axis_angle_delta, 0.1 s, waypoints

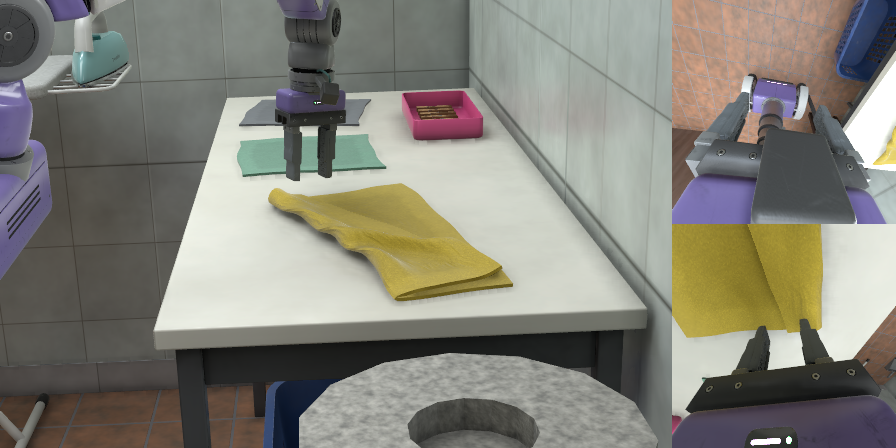R 412 -512 832, -3 7 -100, -46 88 7, 43. L 429 -13 1015, 0 0 -100, 0 -100 0, 94. Camera -1184 -518 1268, 95 -2 -31, -3 -100 -3

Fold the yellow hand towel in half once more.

right position: -0.3 1.0 -0.9; gripper: 4.9
left position: 0.0 0.0 0.0
